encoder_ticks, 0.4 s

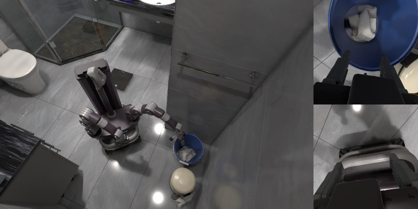R joints -42 1 9 116 0 53 42, 286 15 388, 0 0 -100, 0 -100 0, 94. L joints 40 33 3 90 6 39 44, 459 507 342, 26 13 -96, 97 -5 25, 62. Torso joints 15. Camera 878 92 1950, -46 19 -87, 39 92 0
1570,2062,2153,3372,2048,2653,2527,94,2505,2418,2077,3067,2114,2493,2548,62,15

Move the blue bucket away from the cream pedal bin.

1570,2062,2153,3372,2047,2653,2527,94,2560,2418,2091,3089,2101,2535,2668,57,15
